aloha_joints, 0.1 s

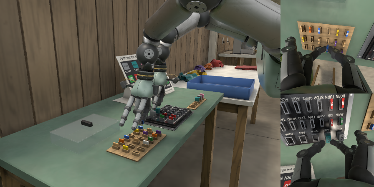R joints 112 6 -115 90 -60 21 96, 537 43 72, 2 12 -99, 17 98 12, 12, tips 0 -15 143, 23 79 145, 0 15 146, -23 79 145. L joints 121 41 -125 109 -75 11 -128, 526 281 83, 6 12 -99, -17 -98 -12, 0, tips 0 9 144, 23 -88 141, 0 -7 146, -23 -84 143. Torso joints 679. Base. Camera 262 951 373, 36 -90 -26, -93 -37 -1
[2.116, 0.718, -2.182, 1.894, -1.301, 0.197, -2.227, 0.00, 0.000, 0.009, 0.144, 0.023, -0.088, 0.141, 0.000, -0.007, 0.146, -0.023, -0.084, 0.143, 1.963, 0.103, -2.007, 1.567, -1.045, 0.375, 1.678, 0.10, 0.000, -0.015, 0.143, 0.023, 0.079, 0.145, 0.000, 0.015, 0.146, -0.023, 0.079, 0.145, 0.679, 0.000, 0.000, 0.000]

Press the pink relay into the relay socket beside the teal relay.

[2.105, 0.628, -2.135, 1.941, -1.287, 0.200, -2.084, 0.00, 0.000, -0.012, 0.132, 0.023, -0.087, 0.141, 0.000, 0.026, 0.125, -0.023, -0.090, 0.139, 2.001, 0.218, -1.998, 1.704, -1.059, 0.361, 1.687, 0.13, 0.000, -0.018, 0.144, 0.023, 0.091, 0.139, 0.000, 0.017, 0.146, -0.023, 0.091, 0.139, 0.680, 0.000, 0.000, 0.000]
